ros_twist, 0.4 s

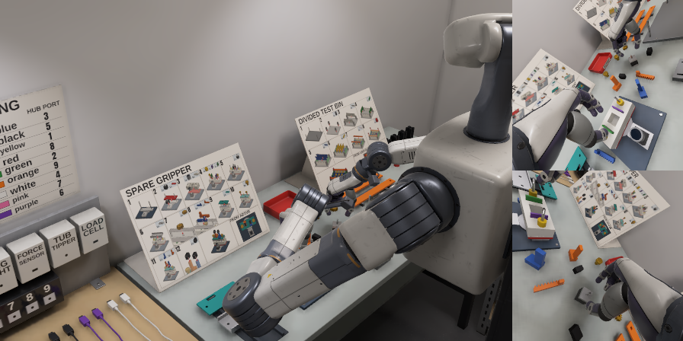R 538 -237 84, -1 0 -100, 77 63 0, 26, tips 15 19 124, 15 75 126, 6 43 74, -10 40 66, -22 39 60. L 466 20 144, 1 0 -100, -85 53 0, 31, tips 14 -24 125, 24 -70 125, 7 -70 125, -10 -41 63, -21 -39 57. Base. Camera -325 947 1059, 63 -60 -50, -69 -72 0

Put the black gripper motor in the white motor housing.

right_twist: {linear: {x: 0.001, y: 0.000, z: -0.001}, angular: {x: 0.00, y: 0.00, z: 0.00}}
right_gripper: {position: 0.025}
right_thumb: {thumb_x: 0.000, thumb_y: 0.000, thumb_z: 0.000}
right_index: {index_x: 0.000, index_y: 0.000, index_z: 0.000}
right_middle: {middle_x: 0.000, middle_y: 0.000, middle_z: 0.000}
right_ring: {ring_x: 0.000, ring_y: 0.000, ring_z: 0.000}
right_little: {little_x: 0.000, little_y: 0.000, little_z: 0.000}
left_twist: {linear: {x: -0.051, y: 0.263, z: 0.024}, angular: {x: 0.00, y: 0.01, z: -0.88}}
left_gripper: {position: 0.031}
left_thumb: {thumb_x: 0.000, thumb_y: 0.000, thumb_z: 0.000}
left_index: {index_x: 0.000, index_y: 0.000, index_z: 0.000}
left_middle: {middle_x: 0.000, middle_y: 0.000, middle_z: 0.000}
left_ring: {ring_x: 0.000, ring_y: 0.001, ring_z: 0.002}
left_little: {little_x: -0.001, little_y: 0.000, little_z: 0.007}
cmd_vel: {linear: {x: 0.000, y: 0.000}, angular: {z: 0.000}}
